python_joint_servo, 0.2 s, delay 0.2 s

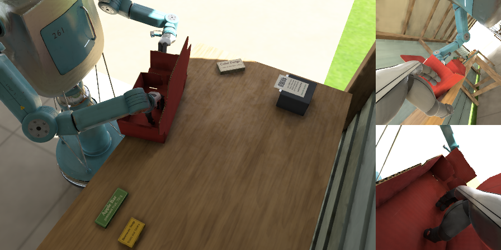R joints 42 16 -49 84 64 -71 -60, 447 -11 798, 11 3 -99, -17 99 1, 59, tips 15 10 124, 21 84 125, 4 84 125. L joints -8 24 12 87 114 -80 -101, 345 233 807, 28 -70 -65, -25 61 -76, 62, tips 15 -8 124, 21 -85 125, 4 -86 125. Torso joints 312. Base. Camera 857 -576 1689, -26 52 -81, 90 43 0
right.servo_j([0.736, 0.275, -0.861, 1.467, 1.123, -1.246, -1.051])
right.gripper.move(0.059)
right.move_thumb(0.015, 0.010, 0.124)
right.move_index(0.021, 0.084, 0.125)
right.move_middle(0.004, 0.084, 0.125)
left.servo_j([-0.131, 0.412, 0.214, 1.517, 1.994, -1.401, -1.771])
left.gripper.move(0.062)
left.move_thumb(0.015, -0.008, 0.124)
left.move_index(0.021, -0.085, 0.125)
left.move_middle(0.004, -0.086, 0.125)
torso.move(0.312)
base.move(0.000, 0.000, 0.000)

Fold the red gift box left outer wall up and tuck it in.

right.servo_j([0.728, 0.274, -0.861, 1.450, 1.129, -1.236, -1.070])
right.gripper.move(0.056)
right.move_thumb(0.016, 0.013, 0.125)
right.move_index(0.021, 0.085, 0.125)
left.servo_j([-0.124, 0.378, 0.187, 1.480, 1.953, -1.372, -1.810])
left.gripper.move(0.063)
left.move_index(0.021, -0.087, 0.125)
left.move_middle(0.004, -0.085, 0.126)
